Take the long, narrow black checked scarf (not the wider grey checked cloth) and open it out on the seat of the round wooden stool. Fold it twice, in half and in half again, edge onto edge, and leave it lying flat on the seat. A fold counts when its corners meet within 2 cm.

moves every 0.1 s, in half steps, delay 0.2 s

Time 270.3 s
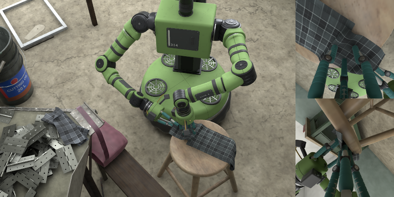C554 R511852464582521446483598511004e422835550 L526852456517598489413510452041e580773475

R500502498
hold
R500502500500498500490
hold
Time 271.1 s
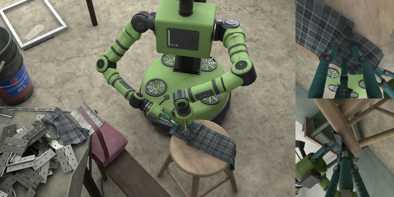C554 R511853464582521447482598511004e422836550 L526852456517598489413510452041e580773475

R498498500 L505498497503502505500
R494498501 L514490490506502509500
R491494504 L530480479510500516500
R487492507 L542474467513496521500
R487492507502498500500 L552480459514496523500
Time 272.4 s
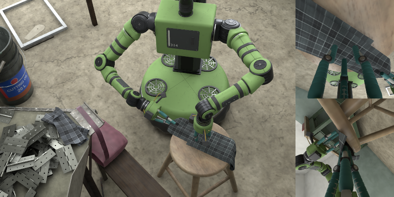C554 R508851466583521448482598511004e420835552 L540849445500600501412500452041e599775478

hold
hold
hold
hold
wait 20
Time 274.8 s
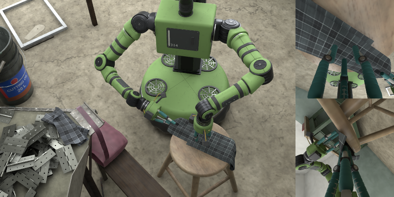C554 R508851466583521448482598511004e420835552 L540849445500600500412500452041e599775478

hold
hold
hold
hold
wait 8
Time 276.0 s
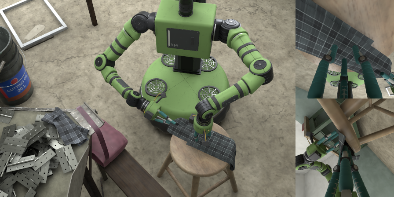C554 R508851466583521448482598511004e420835552 L540849445500600500412500452041e599775478

hold
hold
hold
hold
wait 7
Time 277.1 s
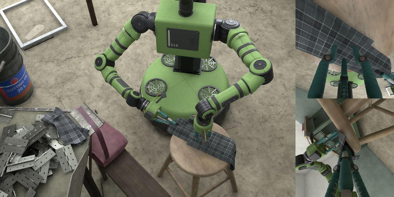C554 R508851466583521448482598511004e420835552 L540849445500600500412500452041e599775478

hold
hold
hold
hold
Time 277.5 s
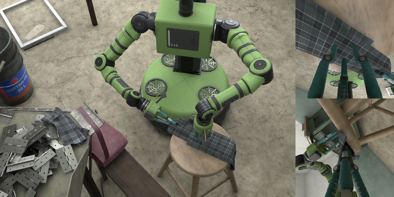C554 R508851466583521448482598511004e420835552 L540849445500600500412500452041e599775478

hold
R491496504 L491508506
R480492511500498502500 L479516513500498500500
R452482524503498505500 L452520530
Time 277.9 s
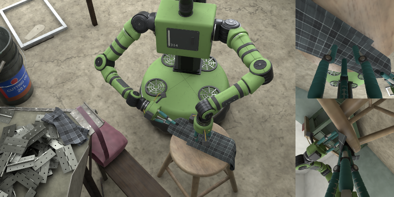C554 R508851466583521448482598511004e420835552 L539849445500600500413500452041e599775478

R432474533504498507500 L430514541
R424472537504498509500 L422506545
R436476534504498507500 L431502539498500500500
R460486522 L457502525
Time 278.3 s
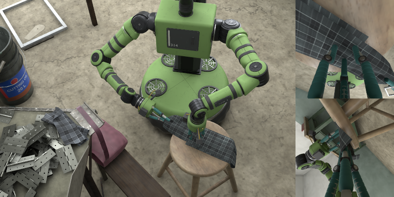C554 R498847470583525449479597513004e413829558 L529852451500600500413500451041e592777476

hold
hold
hold
hold
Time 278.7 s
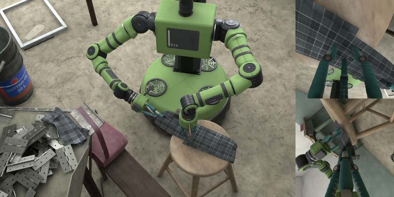C554 R493846473582527450477596514004e410825562 L524852454500600500413500451041e588777475

R500500500
hold
hold
hold
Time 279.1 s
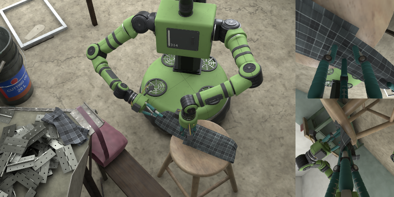C554 R493846473582527450477596514004e410825562 L524852454500600500413500451041e588777475

hold
hold
hold
hold
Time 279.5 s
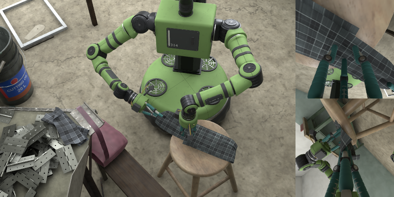C554 R493846473582527450477596514004e410825562 L524852454500600500413500451041e588777475

hold
hold
hold
hold
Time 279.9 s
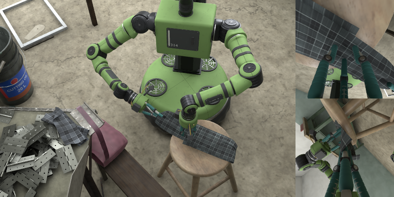C554 R493846473582527450477596514004e410825562 L524852454500600500413500451041e588777475

hold
hold
hold
hold
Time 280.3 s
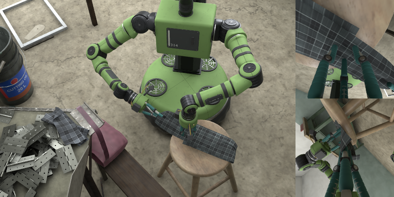C554 R493846473582527450477596514004e410825562 L524852454500600500413500451041e588777475

hold
hold
hold
hold
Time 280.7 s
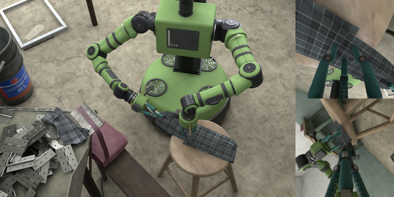C554 R493846473582527450477596514004e410825562 L524852454500600500413500451041e588777475

hold
hold
hold
hold
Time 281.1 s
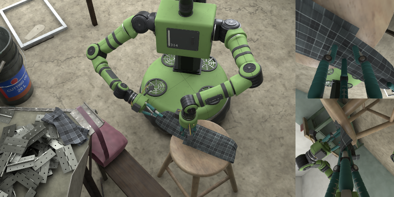C554 R493846473582527450477596514004e410825562 L524852454500600500413500451041e588777475

hold
hold
hold
hold
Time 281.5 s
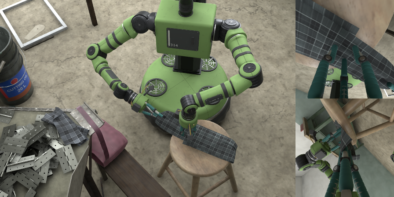C554 R493846473582527450477596514004e410825562 L524852454500600500413500451041e588777475

hold
hold
hold
hold
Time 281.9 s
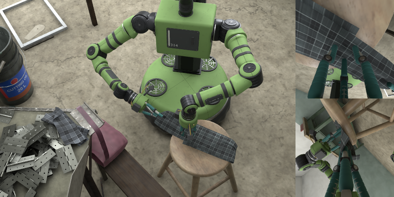C554 R493846473582527450477596514004e410825562 L524852454500600500413500451041e588777475

hold
hold
hold
hold
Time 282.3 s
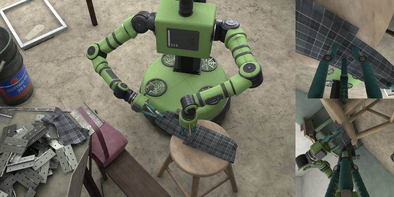C554 R493846473582527450477596514004e410825562 L524852454500600500413500451041e588777475

hold
hold
hold
hold
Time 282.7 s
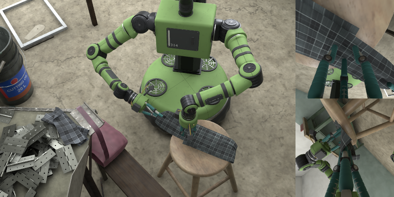C554 R493846473582527450477596514004e410825562 L524852454500600500413500451041e588777475

hold
hold
hold
hold
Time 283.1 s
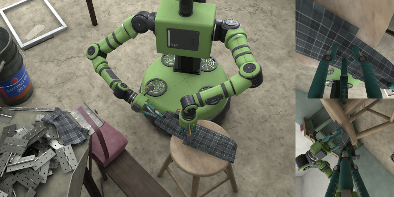C554 R493846473582527450477596514004e410825562 L524852454500600500413500451041e588777475

hold
hold
hold
hold
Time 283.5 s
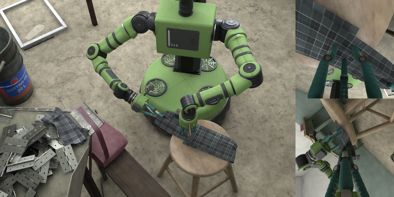C554 R493846473582527450477596514004e410825562 L524852454500600500413500451041e588777475

hold
hold
hold
hold
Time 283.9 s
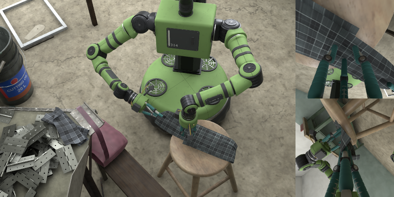C554 R493846473582527450477596514004e410825562 L524852454500600500413500451041e588777475

R498500500 L500502502
L500504502
R496500501502500501500 L497506503502500500500
R492496502 L489504507
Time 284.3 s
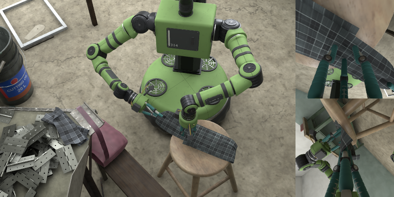C554 R493845473582527450477596514004e410825562 L524852454500600500413500451041e588777475

R489490505503500503500 L480504511e481496498
R485486508 L471504517
R484484510503500503500 L467504518
R485484508 L471504515500498502500
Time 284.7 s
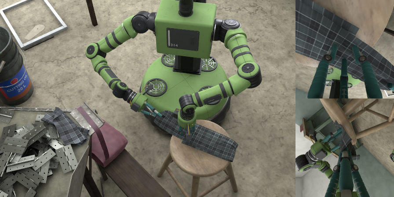C554 R491844474582529451475596515004e409823563 L522852456500600500413500451041e586776475

R489486507501500504500 L474504512
R493492504 L483504508
hold
L497504503
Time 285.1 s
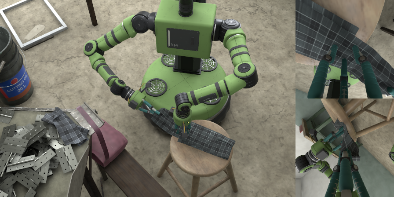C554 R489842475581531451473595516004e407820564 L517852458500600500413500450041e583776475

hold
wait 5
R498498500 L495504503
R496498501502498500500 L488504509
R492496502 L479504515
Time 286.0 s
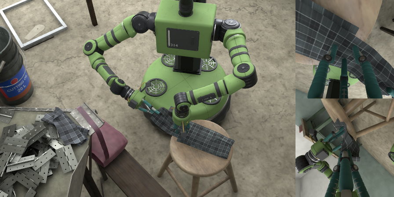C554 R489842475581531451473595516004e407820564 L517852458500600500413500450041e582776475

R490494502502496500500 L474502519
R490494502 L477494518
R492496502 L487484515
R496498501 L511466514500502500500
